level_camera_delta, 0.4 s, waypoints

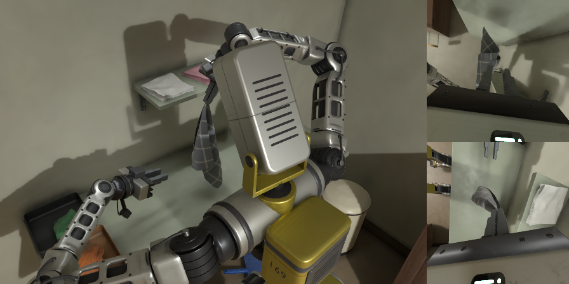R -14 514 896, -37 92 11, -83 -38 40, 2. L -163 727 797, 65 31 70, -73 0 68, 24. Base. Camera 917, 0 60 80, 100 0 0

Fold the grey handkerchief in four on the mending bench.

R500500500500501500503 L500500500
